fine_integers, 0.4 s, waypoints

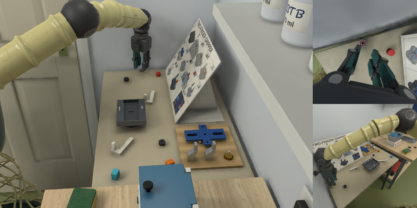R 758 348 4, -1 8 -100, 78 -63 -6, 31. Camera 578 -1078 774, 14 81 -57, 98 -18 0
75837,34838,389,-27652,-13180,-358,3100

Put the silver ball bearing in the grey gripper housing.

75895,35323,-151,-23889,-19663,-651,3100
